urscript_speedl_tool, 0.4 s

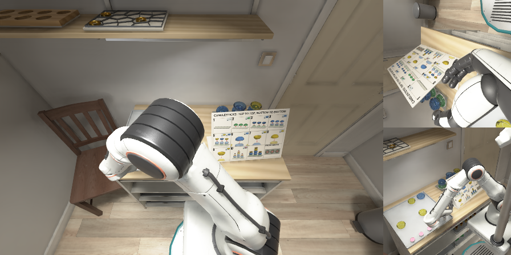R -38 590 399, 59 -7 80, 53 79 -32, 66, tips 22 23 177, 34 110 178, 9 110 178, -14 57 94, -30 55 85. Base. Head 0 50. Camera 828, 0 77 64, 100 0 0

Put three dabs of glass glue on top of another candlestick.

speedl(in_tool([-0.039, 0.059, -0.057, 0.15, -0.36, -0.56]), a=5)
rq_move(133)
set_thumb([0.000, 0.000, 0.000])
set_index([0.000, 0.000, 0.000])
set_middle([0.000, 0.000, 0.000])
set_ring([0.000, 0.000, 0.000])
set_little([0.000, 0.000, 0.000])
set_base([0.000, 0.000, 0.000])
set_head([0.00, 0.00])
